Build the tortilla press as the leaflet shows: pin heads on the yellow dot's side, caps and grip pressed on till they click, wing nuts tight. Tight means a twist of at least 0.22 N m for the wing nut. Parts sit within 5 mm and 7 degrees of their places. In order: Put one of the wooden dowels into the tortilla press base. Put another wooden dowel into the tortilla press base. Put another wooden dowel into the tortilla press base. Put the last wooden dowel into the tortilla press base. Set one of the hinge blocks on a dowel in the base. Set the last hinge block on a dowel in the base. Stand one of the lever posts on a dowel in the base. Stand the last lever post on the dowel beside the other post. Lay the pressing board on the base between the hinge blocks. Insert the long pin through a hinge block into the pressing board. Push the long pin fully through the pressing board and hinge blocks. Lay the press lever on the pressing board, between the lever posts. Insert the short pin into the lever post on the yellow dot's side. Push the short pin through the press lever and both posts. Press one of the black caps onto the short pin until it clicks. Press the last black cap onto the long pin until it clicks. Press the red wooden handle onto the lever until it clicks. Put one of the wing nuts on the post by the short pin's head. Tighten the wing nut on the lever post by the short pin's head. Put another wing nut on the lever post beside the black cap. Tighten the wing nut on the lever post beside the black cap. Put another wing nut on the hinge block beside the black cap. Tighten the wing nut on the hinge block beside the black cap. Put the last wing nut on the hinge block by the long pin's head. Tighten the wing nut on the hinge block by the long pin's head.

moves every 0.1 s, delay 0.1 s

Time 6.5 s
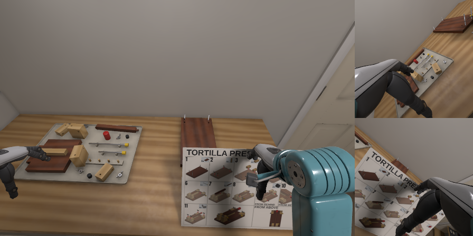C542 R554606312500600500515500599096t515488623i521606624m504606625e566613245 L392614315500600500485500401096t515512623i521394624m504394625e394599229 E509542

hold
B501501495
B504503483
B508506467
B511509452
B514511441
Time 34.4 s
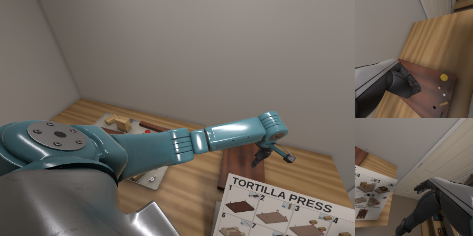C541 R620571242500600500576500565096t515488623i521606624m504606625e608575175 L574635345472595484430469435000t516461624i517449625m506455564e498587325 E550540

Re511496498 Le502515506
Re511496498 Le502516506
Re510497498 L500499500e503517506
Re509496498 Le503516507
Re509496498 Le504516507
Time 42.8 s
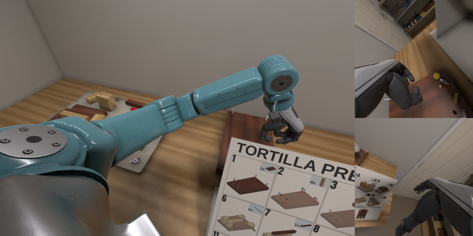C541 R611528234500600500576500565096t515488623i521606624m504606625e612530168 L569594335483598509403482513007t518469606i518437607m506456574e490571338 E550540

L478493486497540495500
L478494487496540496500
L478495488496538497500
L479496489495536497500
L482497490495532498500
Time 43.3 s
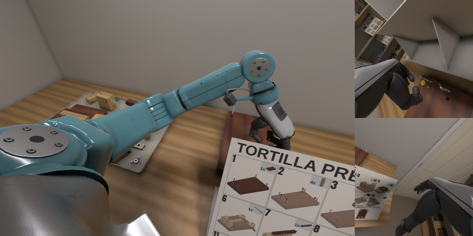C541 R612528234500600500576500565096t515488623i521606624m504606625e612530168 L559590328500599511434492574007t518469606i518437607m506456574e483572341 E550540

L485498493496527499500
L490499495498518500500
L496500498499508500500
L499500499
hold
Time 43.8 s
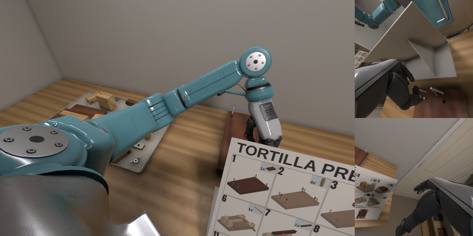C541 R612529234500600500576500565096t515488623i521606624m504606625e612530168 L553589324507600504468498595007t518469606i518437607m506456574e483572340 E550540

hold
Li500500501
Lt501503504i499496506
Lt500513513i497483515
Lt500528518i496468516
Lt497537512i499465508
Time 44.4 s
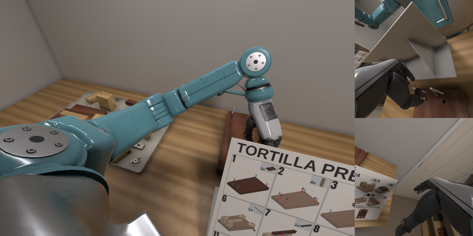C541 R612528234500600500576500565096t515488623i521606624m504606625e612530168 L553589324506600504468498595022t518477616i515424620m506456574e483572340 E550540

Lt500529503
Lt498514498
Lt499506498i501498499
hold
Lt499502500i500498499
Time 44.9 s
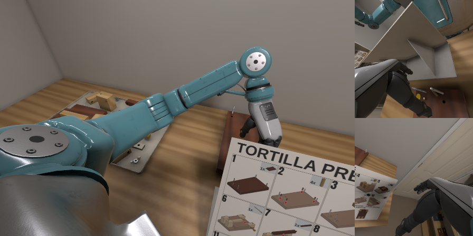C541 R612528234500600500576500565096t515488623i521606624m504606625e612530168 L553589324506600504468498595069t516511623i516397625m506456574e483572340 E550540

hold
Lt500493501i500501500
L500501500t500486501i499507500
L500503500t500487501i499510500
L500506500t500487500i500508499
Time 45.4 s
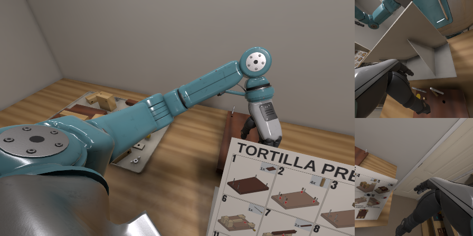C541 R612528234500600500576500565096t515488623i521606624m504606625e612530168 L553589324506600504468498595057t515502624i515405626m506456574e483572340 E550540

L500510500t500487500i500509499
L500515500t500487500i500511500
L500518500t500488500i500513500
L500521500t500501500i500501500
L500523500t500496500i500504500m500500498
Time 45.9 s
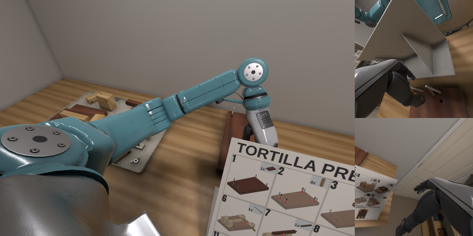C541 R612528234500600500576500565096t515488623i521606624m504606625e612530168 L553596324506600504468498595030t515484624i515422625m506456574e482575340 E550540

L500522500t500499500i500504500m500500499
L500520500t500497500m500500501
L500516500t500496500i500504500m500500501
L500513500i500504500
L500507500t500499500i500501500
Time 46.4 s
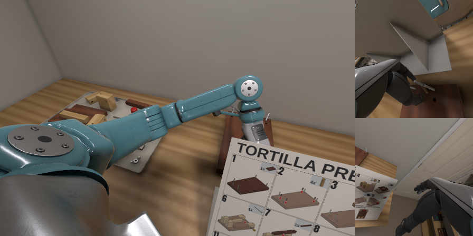C541 R612528234500600500576500565096t515488623i521606624m504606625e612530168 L553606324506600504468498595025t515481624i515426625m506457574e480579338 E550540

L500503500t500499500i500502500
Li500499500
hold
hold
L499502501497500500500
L498504501495500499500
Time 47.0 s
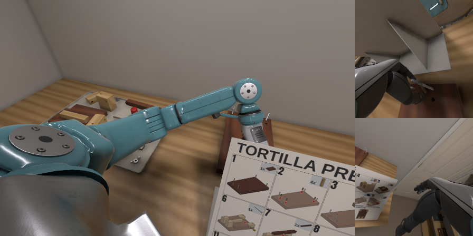C541 R612528234500600500576500565096t515488623i521606624m504606625e612530168 L553608324506600504468499595024t515480624i515426625m506457574e479580337 E550540

L498507501496500499500i500501500
L499509501498501500500
L500510500
L500510499
L500508500
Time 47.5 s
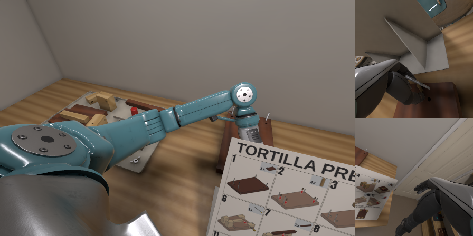C541 R612529234500600500576500565096t515488623i521606624m504606625e612530168 L552612324507600498469504595023t515480624i515427625m506457574e478582337 E550540

L500505500t500497500i500503500
Lt500495500i500505500
Li500505500
Lt500495500i500505500
Lt500495500i500505500
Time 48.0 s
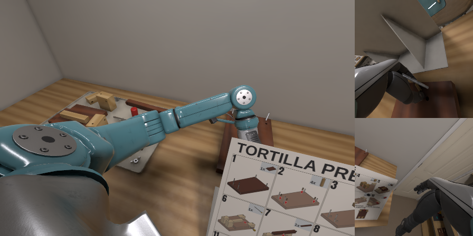C541 R612528234500600500576500565096t515488623i521606624m504606625e612530168 L552613324507600499469503595018t515477625i515432626m506457574e478582336 E550540

Lt500495500i500506500
Lt500494500i500506500
Lt500494500i500501500
Lt500495499i500504499m500500499
Li501505498m500500497
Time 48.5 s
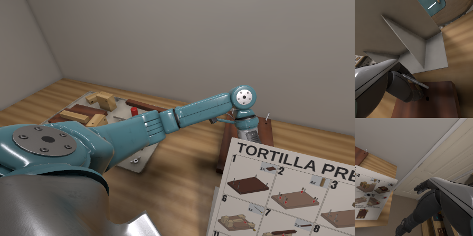C541 R612528234500600500576500565096t515488623i521606624m504606625e612530168 L552613324507600499469503595013t515474625i515436626m506457574e478582336 E550540

Lt501493498i501507498
Li501506499m500500497
Lm500500497
hold
hold
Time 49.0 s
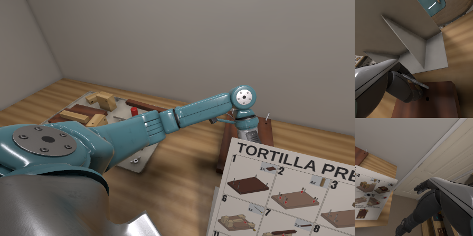C541 R612528234500600500576500565096t515488623i521606624m504606625e612530168 L552613324507600498469504595010t515473624i516438626m506456570e478582336 E550540

hold
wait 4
L500501500i500504499
Lt501496499i500502499m500500502
L500501502t500497500i499499500
L499501503500499501500i500497500m500500502
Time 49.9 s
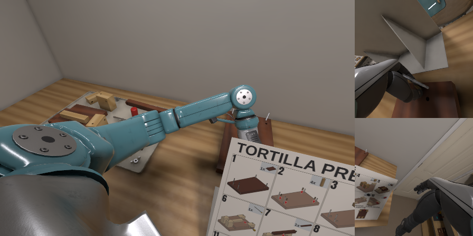C541 R612528234500600500576500565096t515488623i521606624m504606625e612530168 L552613324507600498469504595008t515471624i516440625m507456570e478582336 E550540

L499500504499500503500i500498500m500500502
L498500505499500504500i500499500m500500502
L499500504499500504500m500500502
L499500504498500505500m500500502
L499499504498500505500
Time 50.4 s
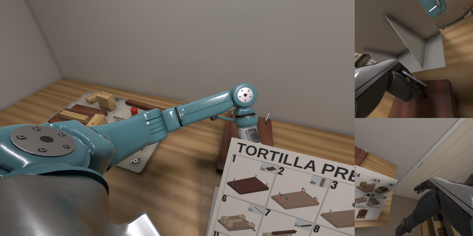C541 R612528234500600500576500565096t515488623i521606624m504606625e612530168 L551613326501600497468503595008t515469624i516437625m507456573e479581337 E550540

L499500504499500505500
L499500503499500503500
hold
hold
hold
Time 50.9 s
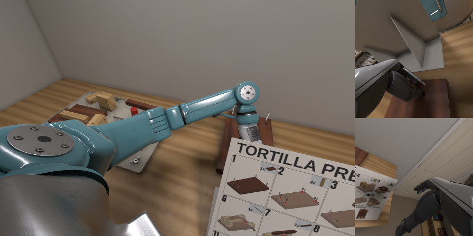C541 R612528234500600500576500565096t515488623i521606624m504606625e612529168 L551613327496600494468504595008t515469624i515437625m507456574e482580337 E550540

hold
L500500499504503499500
L499500498508505497500
L499499498510506495500
L500500499510506495500
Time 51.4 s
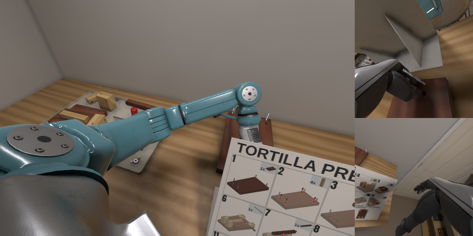C541 R612529234500600500576500565096t515488623i521606624m504606625e612530168 L551613327498600502472498596008t515469624i515437625m507456574e482579337 E550540

L502500501506506496500
L504500503503507497500
L505500505501508497500
L505500505500508497500
L505500505499508498500
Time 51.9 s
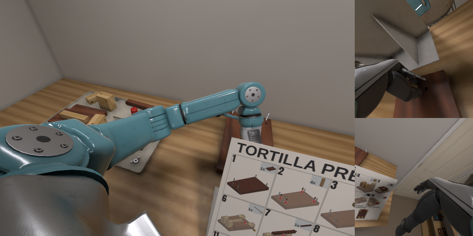C541 R612529234500600500576500565096t515488623i521606624m504606625e612530168 L552613329506599510484491598008t515469624i515437625m507456574e482579337 E550540

L505500504498508498500
L503500502
hold
hold
hold
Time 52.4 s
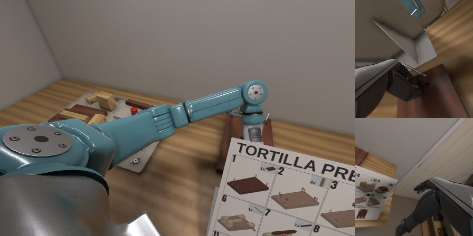C541 R612528234500600500576500565096t515488623i521606624m504606625e612530168 L554613330509599507493494600008t515469624i515437625m507456574e485578337 E550540

hold
L503500503500508500500
L506500505500515500500
L508500506500517498500e516485501
L507501506500514496500e510485504
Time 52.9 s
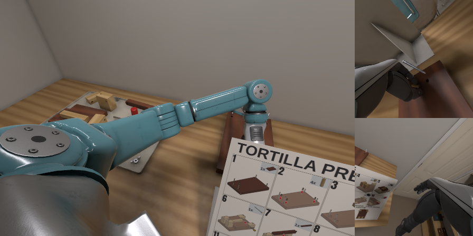C541 R612528234500600500576500565096t515488623i521606624m504606625e612529168 L556613331510599505506494600007t515469624i515437625m507456574e489576336 E550540

L506500506500509494500e504490503
L505500506499505494500
L505500506499502495500
L505500506
L506500506500500498500
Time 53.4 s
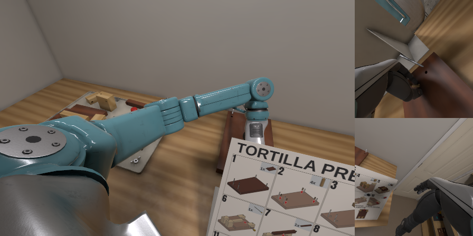C541 R612529234500600500576500565096t515488623i521606624m504606625e612530168 L559613334520598503518494598008t515469624i515437625m507456574e491571337 E550540

L505500505
L504500504
L504500504
L503500503
L502499502
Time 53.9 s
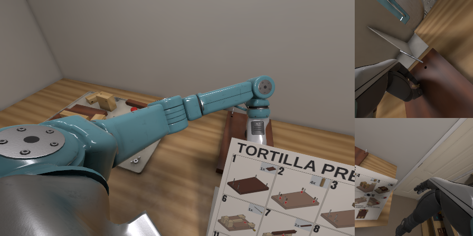C541 R612529234500600500576500565096t515488623i521606624m504606625e612530168 L561613337521598503518494598008t515469624i515437625m507456574e494570337 E550540

L500496500
L499492499
L499486499
L500483500
L500488500
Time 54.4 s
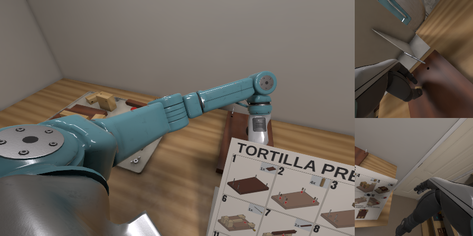C541 R612529234500600500576500565096t515488623i521606624m504606625e612530168 L561609337521598503518493598008t515469624i515437625m507456574e494569337 E550540

hold
hold
hold
L500493500500498501500
L501485500500494501500
L504486502500486501500
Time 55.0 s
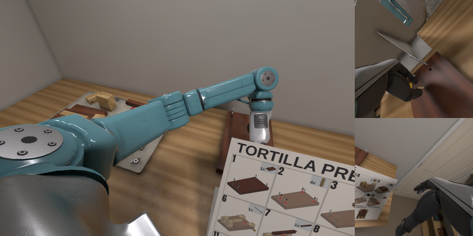C541 R612529234500600500576500565096t515488623i521606624m504606625e612530168 L561606337520598503517494598008t515469624i515437625m507456574e494567338 E550540

L508492504499477502500
L511496506498469504500
L513497507498463504500
L514497507498460504500
L515498508497458503500
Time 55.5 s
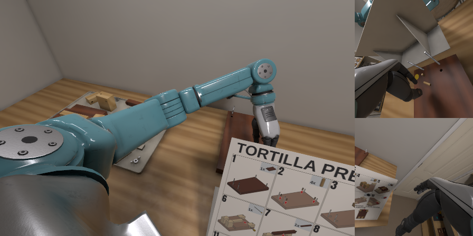C541 R612529234500600500576500565096t515488623i521606624m504606625e612530168 L565601339513599509473495596008t515469624i515437625m507456574e491568339 E550540

L515498509496458502500e489504504
L515499508496458502500
L515499509496458501500
L514499509495458500500
L513499508495459500500
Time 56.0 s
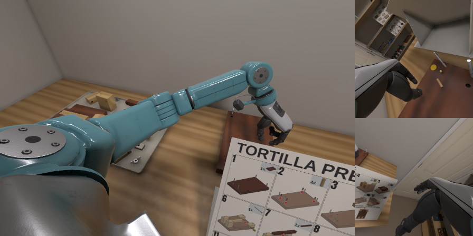C541 R612528234500600500576500565096t515488623i521606624m504606625e612530168 L573601344501600508414497552008t515469624i515437625m507456574e487570340 E550540

L510499506495459500500
L502499500496458499500
L492499495496458498500
L487499493496460497500
L488499493496463497500
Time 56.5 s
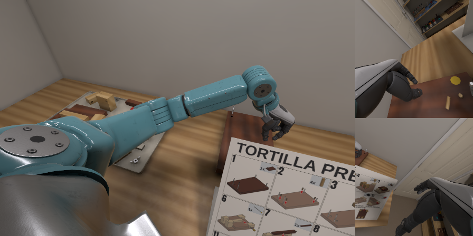C541 R612528234500600500576500565096t515488623i521606624m504606625e612530168 L575600345499600499402499480008t515469624i515437625m507456574e483574339 E550540

L490500494497468497500
L493500496498475498500
L496500498499486499500
L499500499
hold
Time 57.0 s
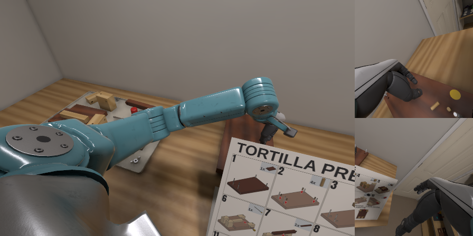C541 R612528234500600500576500565096t515488623i521606624m504606625e612530168 L571600342506600496424502435008t515469624i515437625m507456574e482579337 E550540

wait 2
Lt500501500i500498500
Lt500510502i499490502
Lt500523503i499478503
Lt500536500i499472501
Lt501529497i500477498
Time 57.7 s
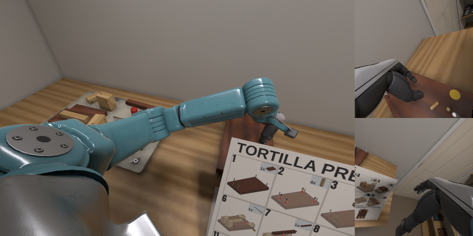C541 R612528234500600500576500565096t515488623i521606624m504606625e612530168 L571600342506600496424501435024t515480627i515425628m507456574e482579337 E550540

Lt500520496i501484497
Li501487496
Lt500505499
hold
hold
hold
